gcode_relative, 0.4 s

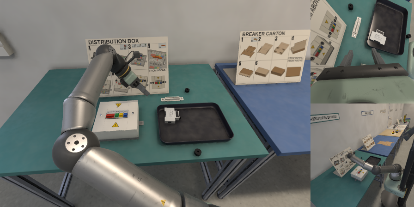R 557 155 113, 0 -60 -80, -92 -30 23, 58. Base. Camera 14 144 547, 72 -5 -69, -8 -100 0

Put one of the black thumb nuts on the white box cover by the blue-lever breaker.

G91 G1 X28.2 Y-66.7 Z-13.4 A10.6 B5.5 C11.1 S52.8
